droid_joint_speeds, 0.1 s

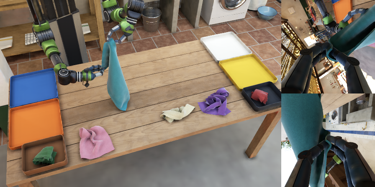R joints 9 8 78 -96 69 -14, 533 -62 297, -18 96 -23, -98 -20 -7, 0, tips 0 -7 147, 12 6 148, -12 6 148. L joints -5 27 104 32 -111 -97, 571 -3 510, -18 -90 -41, 53 26 -80, 0, tips 0 8 147, 12 -4 148, -12 -6 148. Torso joints 837. Base. Camera 1622 -606 1393, -53 41 -74, 62 79 0

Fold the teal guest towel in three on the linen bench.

[0.06, -0.14, 0.20, 0.26, -0.27, -0.47, 1.00, 0.000, 0.000, 0.000, 0.000, 0.000, 0.000, 0.000, 0.000, 0.000, 0.05, -0.01, 0.01, -0.02, -0.02, 0.25, 1.00, 0.000, 0.000, 0.000, 0.000, 0.000, 0.000, 0.000, 0.000, 0.000, 0.000, 0.000, 0.000, 0.00]
